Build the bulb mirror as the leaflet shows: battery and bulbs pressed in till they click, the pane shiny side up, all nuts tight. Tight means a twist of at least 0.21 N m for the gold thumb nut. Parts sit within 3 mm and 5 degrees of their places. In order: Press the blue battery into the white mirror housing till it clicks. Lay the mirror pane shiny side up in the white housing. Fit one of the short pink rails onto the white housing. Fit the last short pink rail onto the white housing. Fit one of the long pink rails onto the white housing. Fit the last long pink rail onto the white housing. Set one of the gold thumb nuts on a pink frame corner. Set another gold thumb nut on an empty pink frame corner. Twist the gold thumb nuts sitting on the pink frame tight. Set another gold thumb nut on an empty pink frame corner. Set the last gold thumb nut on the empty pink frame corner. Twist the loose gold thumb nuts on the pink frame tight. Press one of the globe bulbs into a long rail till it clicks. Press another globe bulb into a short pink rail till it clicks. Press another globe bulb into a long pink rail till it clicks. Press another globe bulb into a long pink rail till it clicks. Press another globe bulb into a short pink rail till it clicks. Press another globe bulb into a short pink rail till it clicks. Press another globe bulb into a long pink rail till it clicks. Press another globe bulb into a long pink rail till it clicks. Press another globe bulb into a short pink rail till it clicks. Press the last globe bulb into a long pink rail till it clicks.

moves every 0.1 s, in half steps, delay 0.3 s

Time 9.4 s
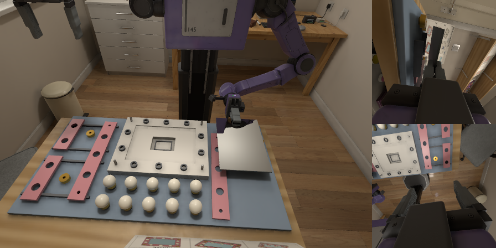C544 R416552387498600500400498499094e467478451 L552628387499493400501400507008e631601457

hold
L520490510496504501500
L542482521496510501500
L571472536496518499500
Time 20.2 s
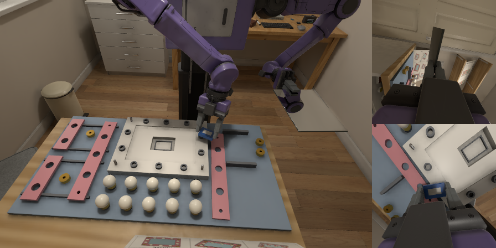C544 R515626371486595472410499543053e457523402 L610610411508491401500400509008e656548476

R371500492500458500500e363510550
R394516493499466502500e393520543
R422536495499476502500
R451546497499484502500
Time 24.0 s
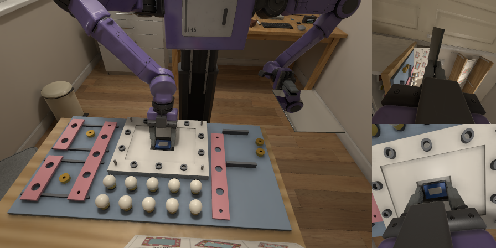C544 R482637367497595469400498506059e425529410 L607611409500491400500400509008e656547476

R461470492508500500500 L403510468503566497500
R451474489509500499500 L405512469503566497500
R445476487511500499500 L406514471503566497500
R445476487511500499500 L408514472502566499500
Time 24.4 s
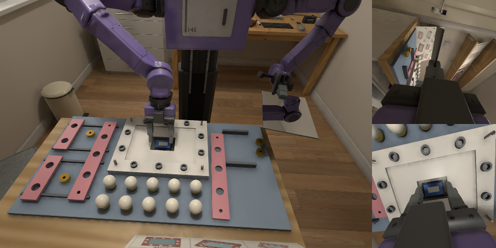C544 R478631366497596471400498506059e421527413 L593612403466494406501400506004e656547476

R445476487511500499500e467502527 L408512472502564499500
R445478487510500501500e467504527 L405510469502560499500
R445478487511502499500 L399506461501554498500
R443480489510500501500 L391502452501548498500
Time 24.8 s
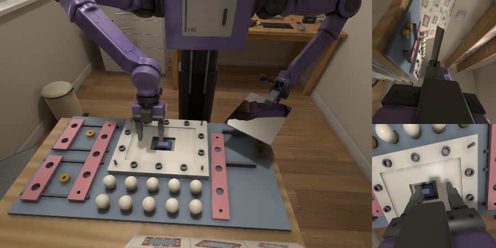C544 R470627364497597476400498506059e415526418 L577615398433497425501400502004e657551473

R443478489511502499500 L385496446500544500500e477586432
R443480489510500501500 L377494444500540500500
R443480487511500499500 L372492440499538502500
R445478487511500499500 L368492439499536502500
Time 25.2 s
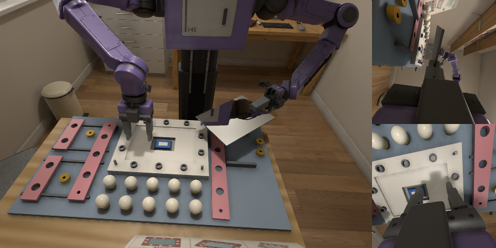C544 R461623362497598482400498506059e411526422 L561616391414501449499400501004e655562464

R445478487511500499500 L366490438499536502500
R445478487510500501500 L366488440500536500500
R445478487510500501500 L367488443500536500500
R445476487510500501500e488506511 L369492441500536500500
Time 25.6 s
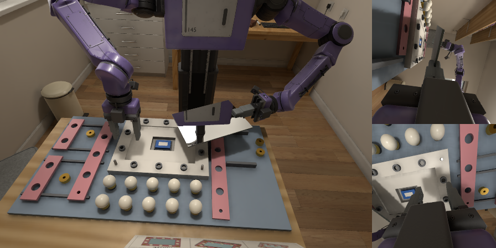C544 R452620360498599488400498506059e407527425 L540616381405502468498400501004e647573447

R445476487511500499500 L371494442500536500500
R445478487511500499500 L375496443500534500500
R449484491511500499500 L391496454497528495500
R456492493508500500500 L422500468496518486500
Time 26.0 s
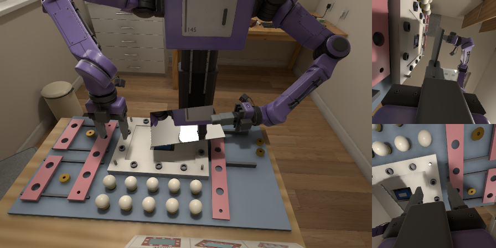C544 R443616358498600493400498506059e406528427 L520615371401503489497400501004e632576426

R468502496506500500500 L453504482492508479500
R480510498506500502500 L477508493489502476500
R490510499504500501500 L490508499489498480500
R496508499 L496504501
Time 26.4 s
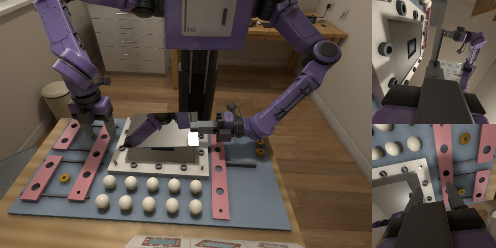C544 R436615356498600498400498506059e405528428 L505615364401511501489401503004e617573413

hold
L500496500501502502500
hold
hold
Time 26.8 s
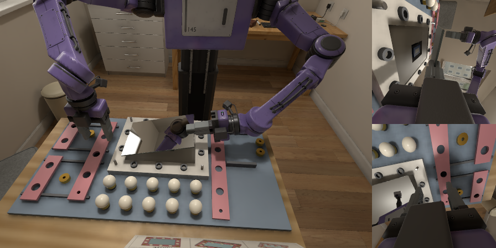C544 R434616356498600500400498506059e406529426 L504617364402521500479402508004e617569411

L500498500501500504500
hold
hold
L499496502501502502500
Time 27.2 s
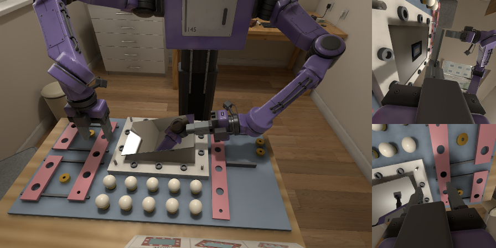C544 R434616356498600500400498506059e406529426 L504617364402520501480402507004e616569411

L501494504501506502500
L501492504503508503500
L501492504501510502500
L499492504501510502500
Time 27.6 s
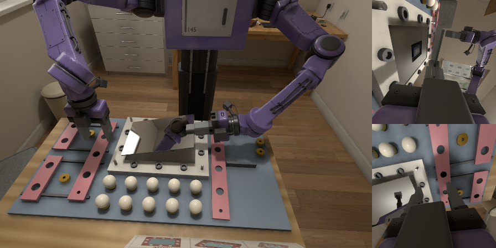C544 R434616356498600500400498506059e406529426 L504617364402520502480402506004e616569411

L501494504501508502500
L501494504501506502500
hold
hold
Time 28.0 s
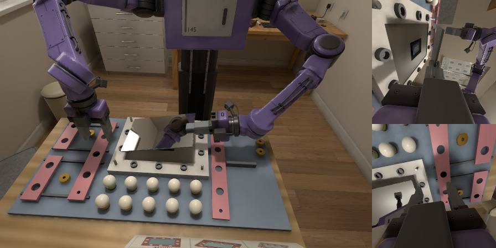C544 R434616356498600500400498506059e406529426 L504616365402520508480402507004e614568410

hold
L500504500
L500512500
L500520500
L499522502
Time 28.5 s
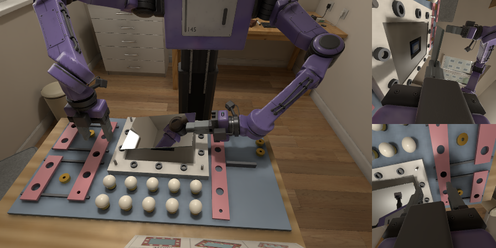C544 R434616356498600500400498506059e406529426 L504616365403520509480402507004e614568409

L501516504
L500510506
L501504511
L499502510501498502500
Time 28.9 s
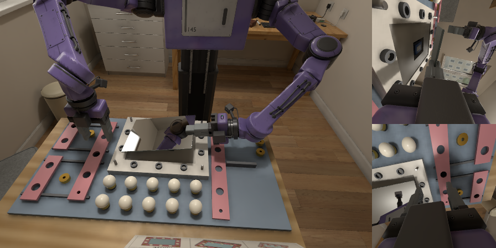C544 R434616356498600500400498506059e406529426 L503619365402520509480402506004e613570410

L500504508508496502500
L499508502512496502500
L502518499511498504500e494516505
L506524495508498502500e493520504
